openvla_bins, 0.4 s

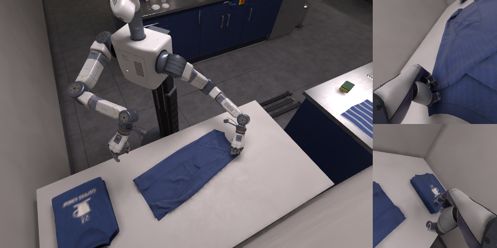R -325 162 1026, -5 64 77, -57 61 -55, 29, tips 15 16 124, 15 77 126, 7 43 74, -10 41 66, -21 39 60. L 299 177 1307, -4 70 72, 29 -68 67, 7, tips 15 -31 125, 16 -63 126, 6 -44 75, -10 -40 66, -22 -39 60. Base. Camera 1183, 0 -59 -81

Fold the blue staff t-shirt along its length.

128 128 128 128 128 128 77 128 128 128 128 128 128 128 128 128 128 128 128 128 128 128 128 128 128 128 128 128 0 129 117 124 130 139 124 128 128 125 128 128 125 129 127 126 128 128 128
